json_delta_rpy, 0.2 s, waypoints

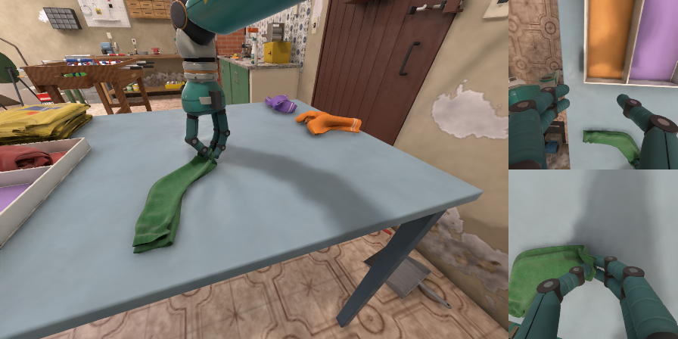R 573 -40 35, -2 3 -100, 50 -86 -4, 0, tips 0 -10 146, 12 6 147, -12 6 148. L 398 271 118, 0 0 -100, 100 0 0, 69, tips 0 44 145, 12 -43 147, -12 -43 147. Base. Head -17 34. Camera 193 -26 235, 79 -24 -57, -30 -95 0

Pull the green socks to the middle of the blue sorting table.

{"right": {"position": {"x": -4.9, "y": 6.5, "z": 9.0}, "rotation": {"roll": -2.0, "pitch": -1.4, "yaw": 1.0}, "thumb": {"thumb_x": 0.0, "thumb_y": 10.6, "thumb_z": -4.9}, "index": {"index_x": 0.0, "index_y": -8.5, "index_z": -4.1}, "middle": {"middle_x": 0.0, "middle_y": -10.6, "middle_z": -4.7}}, "left": {"position": {"x": -0.1, "y": 0.2, "z": -0.1}, "thumb": {"thumb_x": 0.0, "thumb_y": 0.1, "thumb_z": 0.0}, "index": {"index_x": 0.0, "index_y": -0.4, "index_z": 0.0}, "middle": {"middle_x": 0.0, "middle_y": -0.7, "middle_z": -0.1}}, "base": {"forward": 0.0, "left": 0.1, "turn_left": 0.0}, "head": {"pan": 0.1, "tilt": -0.2}}
